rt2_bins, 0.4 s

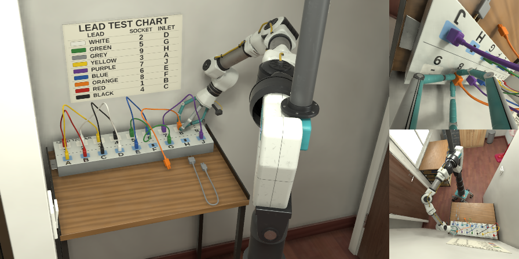R 346 -742 879, 57 11 -81, 74 36 57, 12, tips 0 -3 192, 15 5 197, -17 6 197. Base. Camera 100 1110 2116, 8 -83 -56, -99 -12 3

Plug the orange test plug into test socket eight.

0 129 127 130 128 128 128 240 128 129 127 128 129 129 128 129 129 128 128 128
